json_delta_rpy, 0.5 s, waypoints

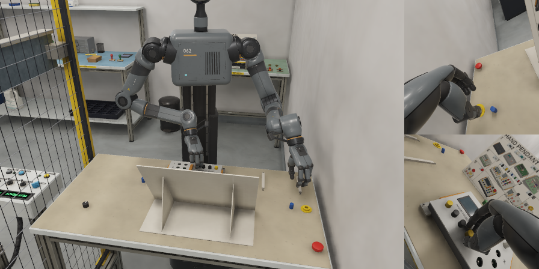R 306 -37 53, 0 0 -100, 99 17 0, 18, tips 17 30 123, 25 64 125, 6 63 124, -13 40 66. L 594 327 140, 0 0 -100, -97 -26 0, 35, tips 17 -21 123, 26 -72 125, 6 -72 125, -13 -40 66. Camera 1590 -120 863, -89 7 -45, 8 100 0

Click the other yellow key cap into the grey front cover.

{"right": {"position": {"x": 0.0, "y": -0.2, "z": -0.1}, "grip": 0.00, "thumb": {"thumb_x": 0.0, "thumb_y": 7.8, "thumb_z": -0.7}, "index": {"index_x": -0.5, "index_y": -8.4, "index_z": -0.9}, "middle": {"middle_x": 0.0, "middle_y": -5.4, "middle_z": 0.1}, "ring": {"ring_x": -0.3, "ring_y": 0.7, "ring_z": -0.6}}, "left": {"position": {"x": -0.2, "y": -0.2, "z": -0.1}, "thumb": {"thumb_x": 0.1, "thumb_y": -0.4, "thumb_z": 0.0}, "index": {"index_x": -0.2, "index_y": -0.1, "index_z": 0.0}, "middle": {"middle_x": 0.0, "middle_y": 0.7, "middle_z": -0.1}, "ring": {"ring_x": -0.1, "ring_y": 0.0, "ring_z": 0.1}}}
